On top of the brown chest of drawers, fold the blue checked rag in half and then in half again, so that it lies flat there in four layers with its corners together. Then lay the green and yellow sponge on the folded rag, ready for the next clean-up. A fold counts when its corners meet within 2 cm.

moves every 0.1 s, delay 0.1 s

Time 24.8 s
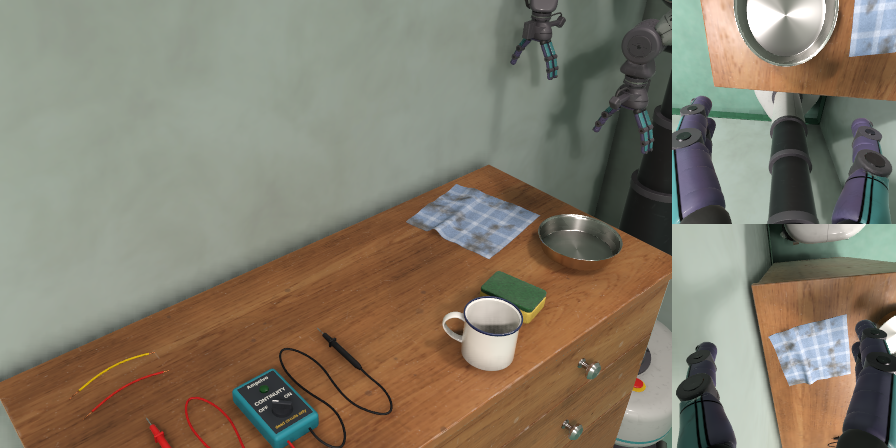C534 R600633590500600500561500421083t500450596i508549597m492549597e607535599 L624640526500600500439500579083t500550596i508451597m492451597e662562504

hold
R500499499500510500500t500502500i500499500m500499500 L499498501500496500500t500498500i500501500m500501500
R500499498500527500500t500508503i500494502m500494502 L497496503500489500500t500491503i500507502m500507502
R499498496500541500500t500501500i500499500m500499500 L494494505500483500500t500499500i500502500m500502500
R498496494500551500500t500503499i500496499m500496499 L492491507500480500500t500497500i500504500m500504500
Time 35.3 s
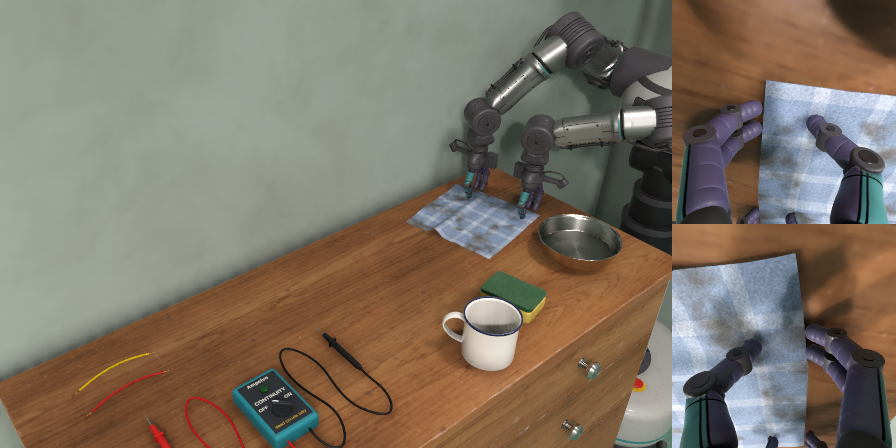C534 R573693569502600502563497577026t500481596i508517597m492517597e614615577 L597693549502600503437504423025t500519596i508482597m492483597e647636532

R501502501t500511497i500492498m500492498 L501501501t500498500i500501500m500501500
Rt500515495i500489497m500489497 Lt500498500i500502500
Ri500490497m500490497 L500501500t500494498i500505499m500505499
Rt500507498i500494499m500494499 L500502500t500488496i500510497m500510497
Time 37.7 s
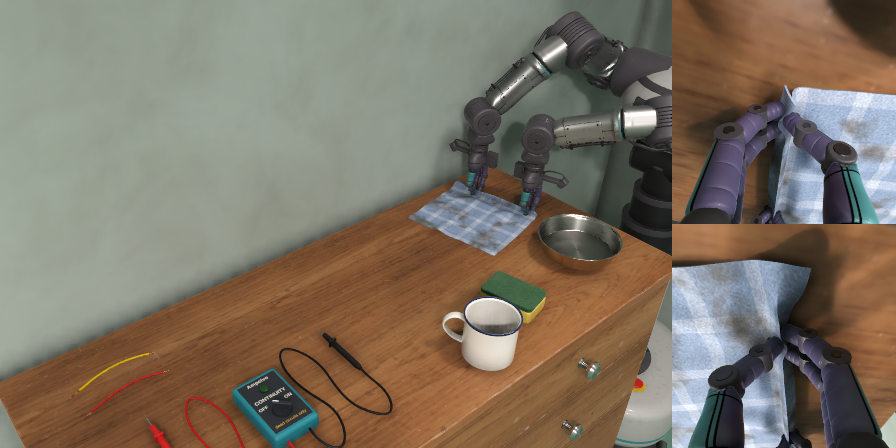C534 R573693570503600503563496577000t500494596i508503598m492503598e614615577 L597693550502600503437504423000t500506596i508496598m492496598e647636532

Rt500516492i500488493m500488493 Lt500489495i500509495m500508495
Rt500516491 L500502499t500484492i500512493m500512493
Lt500484492i500513493m500513493
R500502500t500515492
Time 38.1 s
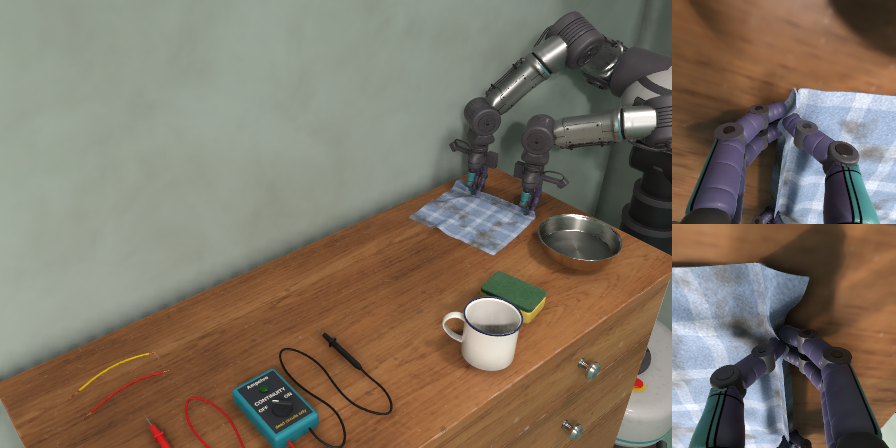C534 R573693570503600503563496577000t500496596i508503597m492503597e614615577 L597693550502600503437504423000t500505596i508496598m492496597e647636532

hold
hold
R501497501499500501500 L502496501498499501500
R505492504497500503500 L505492503497499502500
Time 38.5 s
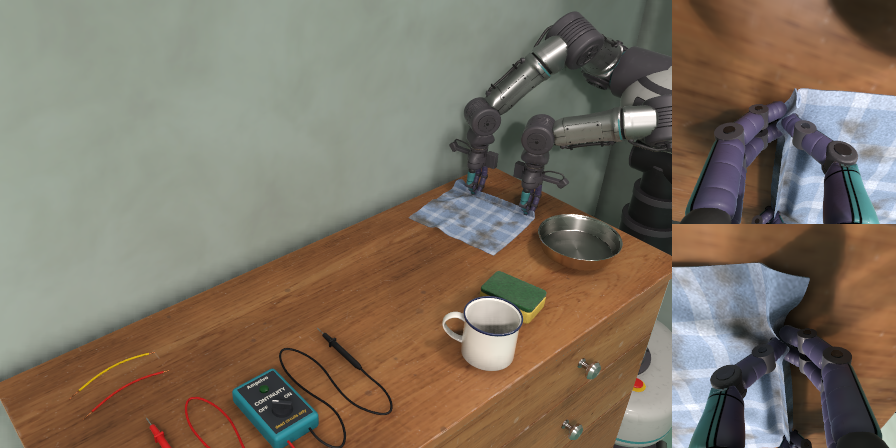C534 R573692570502600502563497577000t500496596i508503597m492503597e614614578 L597692550502600502437502422000t500504596i508496598m492496597e647634532

R512488510 L512488509
R519487515 L519486515
R525489519 L525489519
R528492522 L529492522
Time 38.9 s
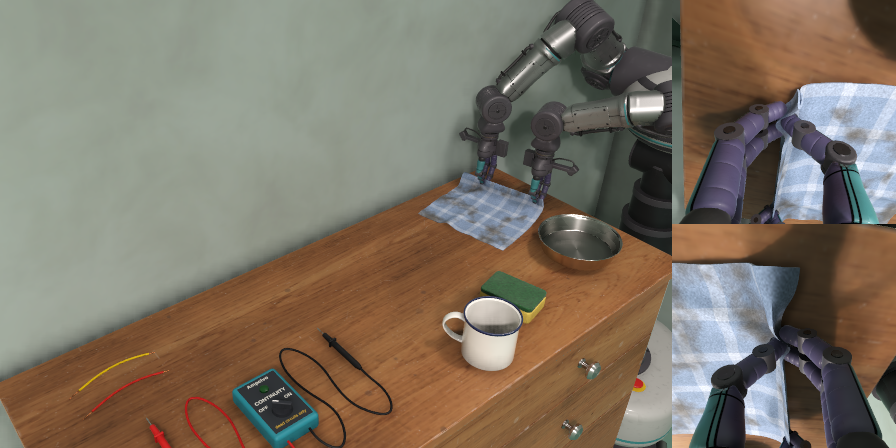C534 R579688574500600500563500577000t500496596i508503597m492503597e618607580 L603688554500600500437500422000t500504596i508496598m492496597e649628530

R530494523 L531494523
R529496523 L530497522
R524498519 L524499518
R517500513 L517499513
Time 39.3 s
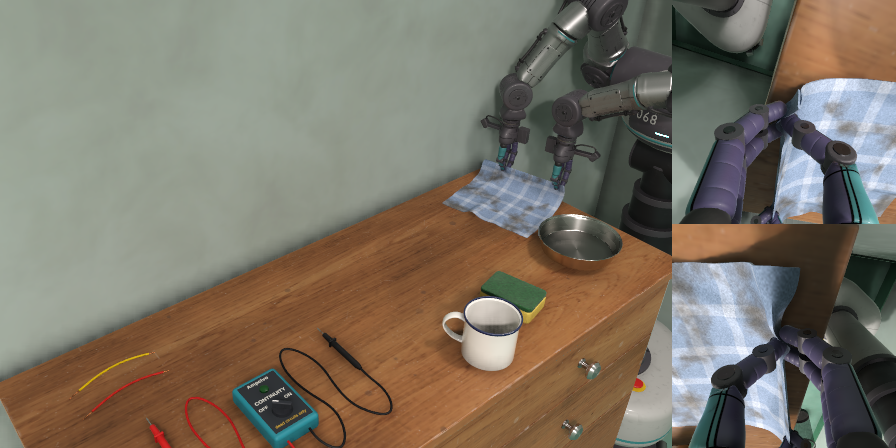C534 R593686585500600500563500577000t500496596i508503597m492503597e625597586 L617686565500600500437500422000t500504596i508496598m492496597e653618530

R509500507 L509500507
R503500502 L503500502
R500500500
hold
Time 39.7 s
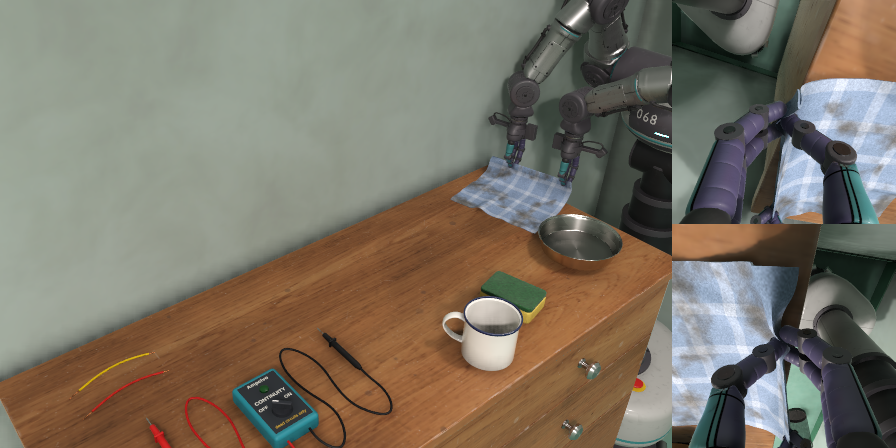C534 R596686586500600500563500577000t500496596i508503597m492503597e626596587 L619686566501600500437501422000t500504596i508496598m492496597e653617531

hold
hold
R495490494 L495490494500501500500
R489481487500501500500e510497496 L489481487
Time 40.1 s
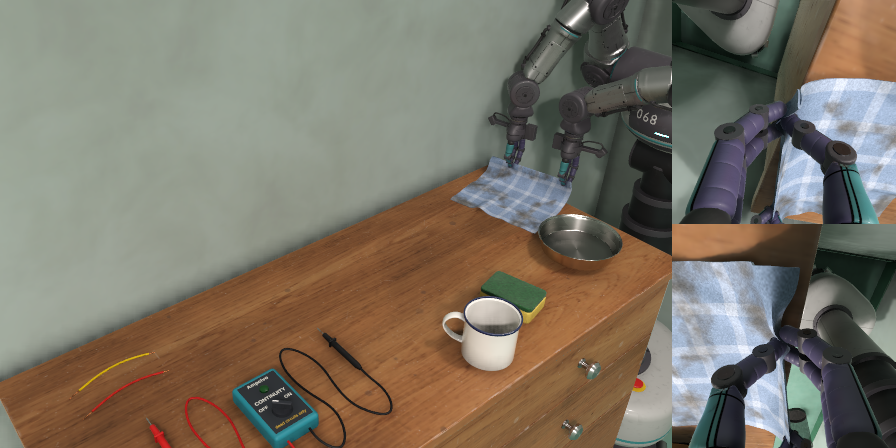C534 R595685586500600500563500577000t500496596i508503597m492503597e626596587 L619685566501600500437501422000t500504596i508496598m492496597e653617531

R485481482501501499500e504499498 L485481482501502500500
R482485480502501498500e497504497 L482485479502502498500
R480492478503502497500e492511491 L480492476503501497500
R479498476504502497500e488517485 L479498475504501497500
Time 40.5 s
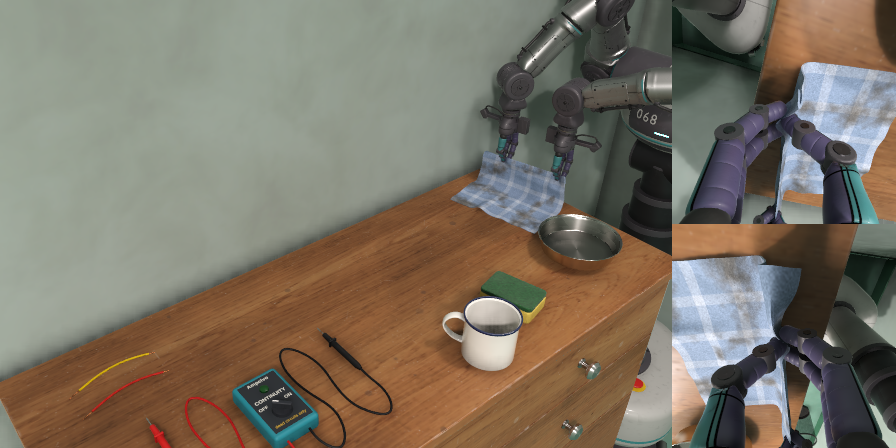C534 R587678577503600503565496576000t500496596i508503597m492503597e626598584 L610678557503600503435504424000t500504596i508496598m492496597e654618526

R479505476505501497500e484522484 L479505475504502497500
R480511477504501497500e482526485 L479511477504502497500
R482516479504501497500 L482516479504501497500
R485518481504500497500 L484518481503500497500
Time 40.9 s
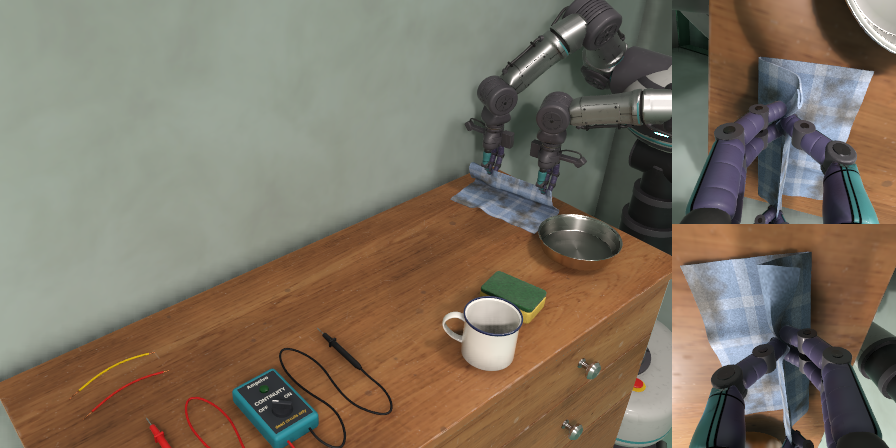C534 R578682567508599510566487574000t500496596i508503597m492503597e619609577 L601682546508599510434513426000t500504596i508496598m492496597e650629526

R488517486502500497500 L488517486502500497500
R491514491501500498500 L492514490502500498500
R495510494 L495509494
R497506496501500500500 L497505497
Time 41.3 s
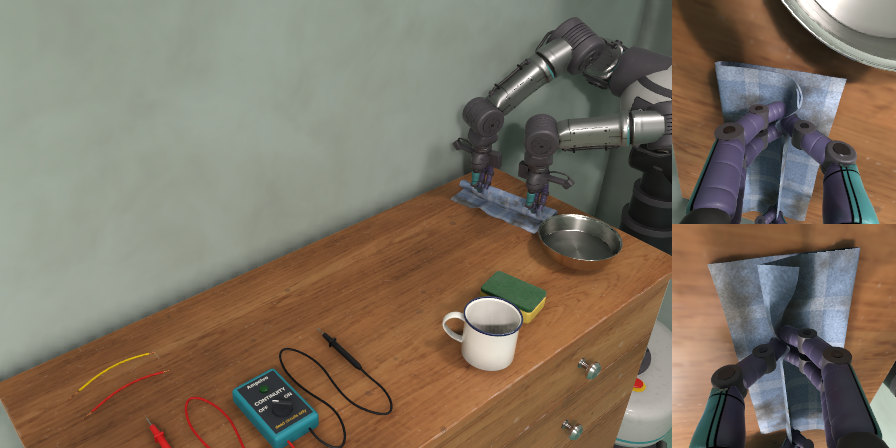C534 R574688562511599513565483574000t500496596i508503597m492503597e614617575 L598688542511599513434517426000t500504596i508496598m492496597e647637529

L499502499500500500500
hold
hold
Rt500514492
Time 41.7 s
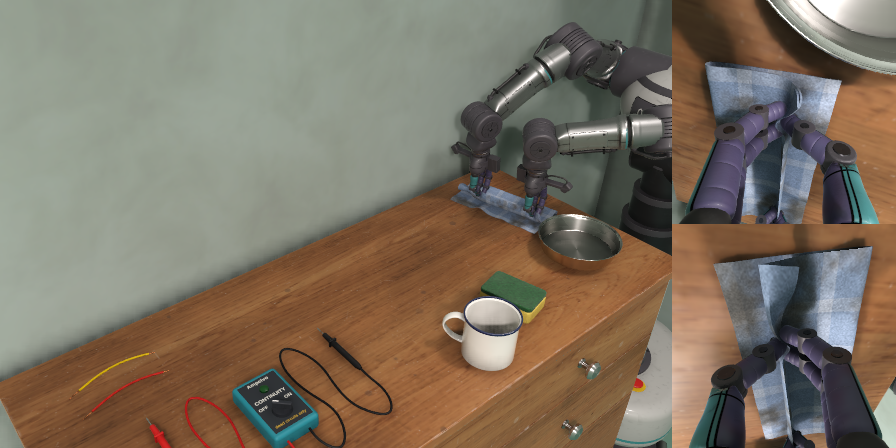C534 R574689562511598513565483574000t500496596i508503597m492503597e613619575 L597689541511599513434517426000t500504596i508496598m492496597e647639531

Rt500506496i500496497m500496497 Lt500495496i500505497m500505497
Rt500490500i500512500m500511500 Lt500511500i500490500m500489500
Rt500478500i500522499m500522499 L500500500t500522500i500479499m500479499
Rt500476500i500524499m500523499 Lt500524500i500477499m500477499
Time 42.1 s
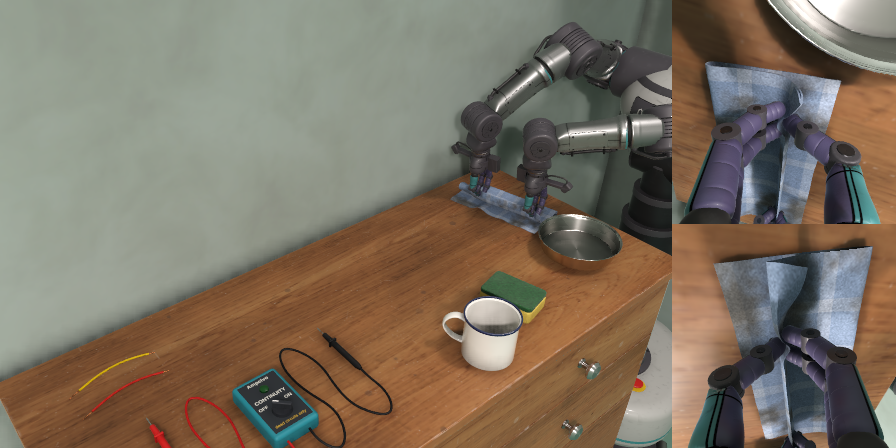C534 R574689562511598513565483574011t500489596i508511597m492511597e613619575 L597689541511599513435517426011t500512596i508490597m492489597e647639531

Rt500483500i500516500m500516500 Lt500516500i500484499m500484499
Rt500493500 Lm500492500
Ri500502500
Li500499500
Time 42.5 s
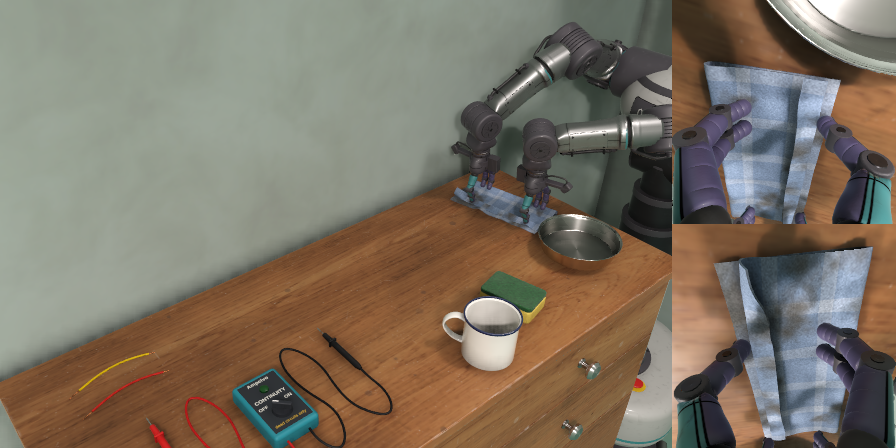C534 R574689562511598513565483574042t500473596i508526597m492526597e613619575 L597689541511599513435517426042t500527596i508474596m492474597e647639531

hold
hold
R491502501495500504500
R483503502491500507500
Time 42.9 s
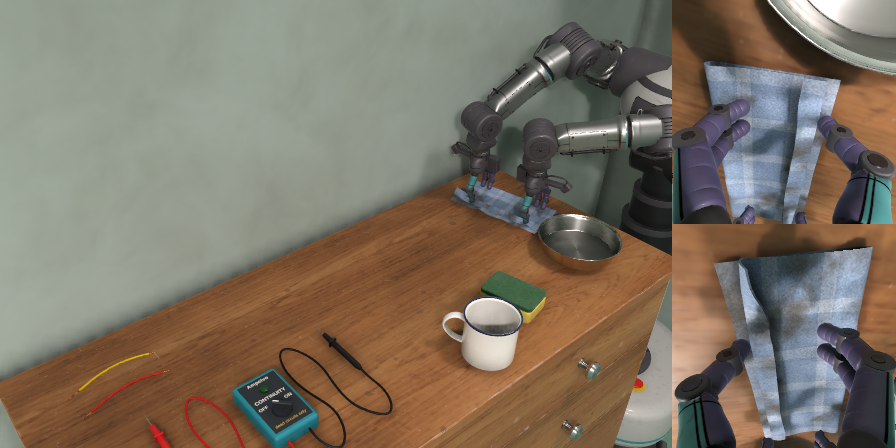C534 R573689562510599512565484574042t500473596i508526597m492526597e613619575 L597689541511599513435517426043t500527596i508474596m492473597e647639531

R481503499490500509500
R483502494490500509500
R486500491492500507500
R489498490493500505500
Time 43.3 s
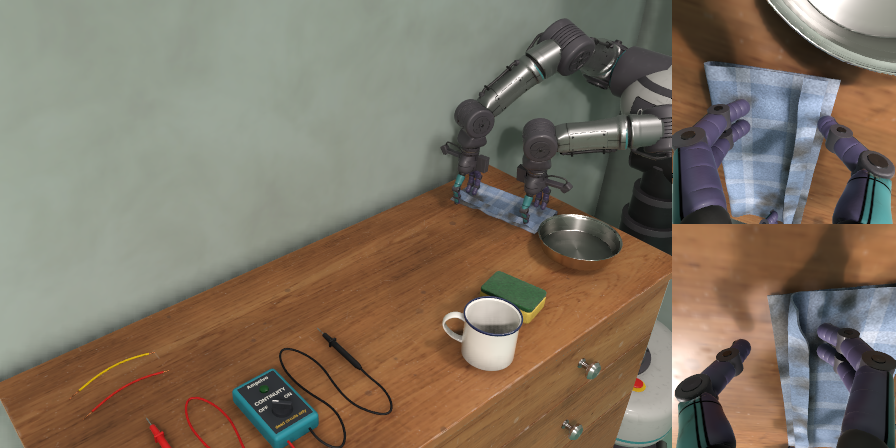C534 R565691560497600497566505575042t500473596i508526597m492526597e610618578 L597689541511599513435517426043t500527596i508474597m492473597e647639531

R492497489494500505500
R494497489495500505500
R495497489496500504500
R495499490496500503500
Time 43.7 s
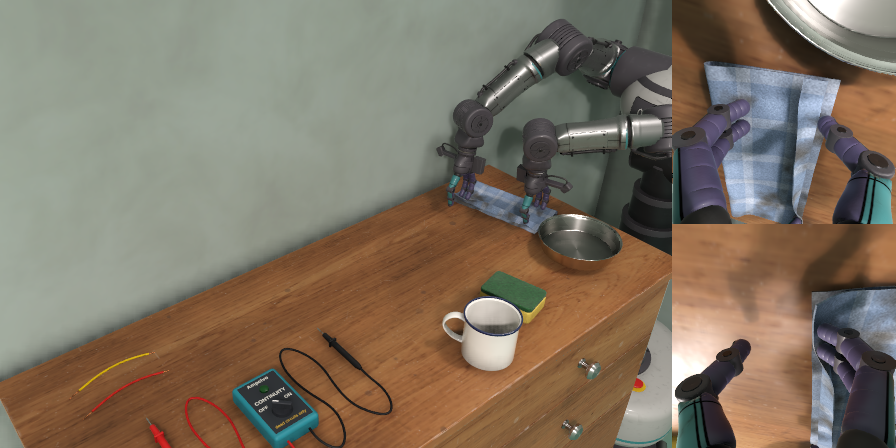C534 R561689555490599489565515574042t500473596i508526597m492526597e610619579 L597689541511599513435517426043t500527596i508474597m492473597e647639531

R497500494
hold
hold
hold
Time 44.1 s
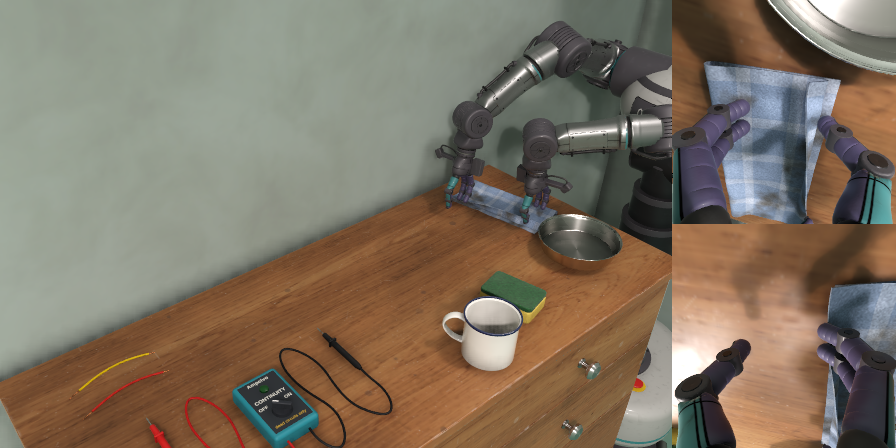C534 R560689553489598487565517574042t500473596i508526597m492526597e609619578 L597689541511599513435517426043t500527596i508474597m492473597e647639531

L496502497495500504500
L492504493491500509500
L491504490489500510500
L490502489489500509500
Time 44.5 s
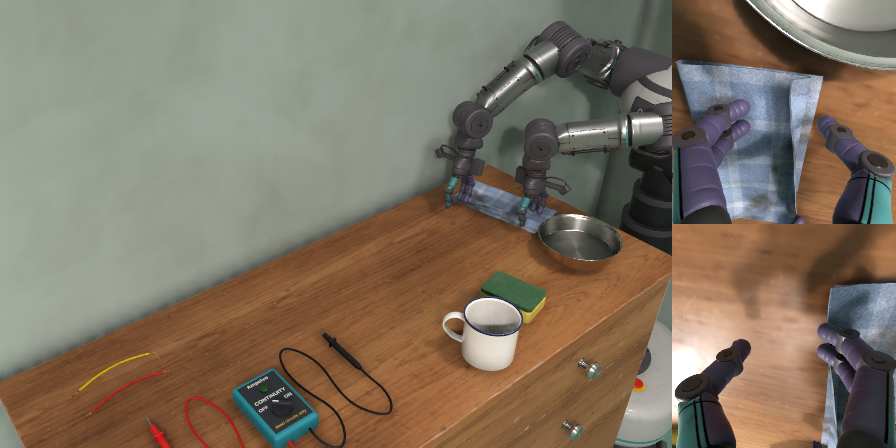C534 R560689553489598487565517574042t500473596i508526597m492526597e609619578 L595690539503600504434505425043t500527596i508474597m492473597e647637530

L489500490490500508500
L490498490491500508500
L491497490492500507500
L492497490493500506500
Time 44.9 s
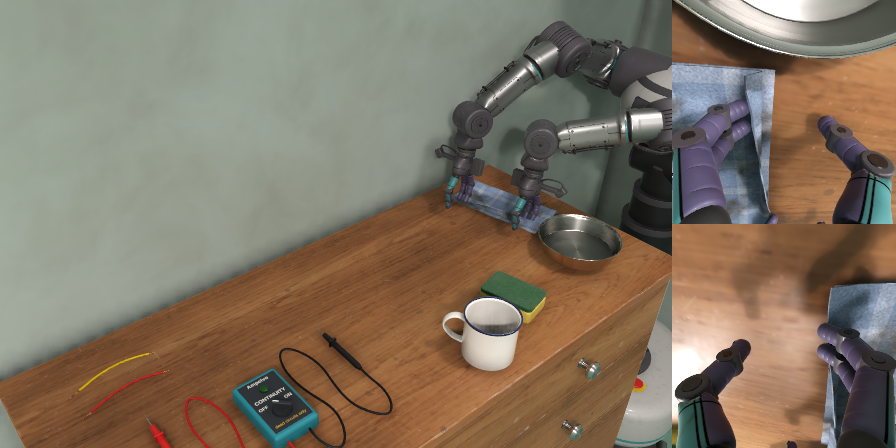C534 R560689553489598487565517574042t500473596i508526597m492526597e609619578 L590690534490599489434486426043t500527596i508474597m492473597e647636530

L492497492494500506500
L493498492495500505500
L496499495
hold
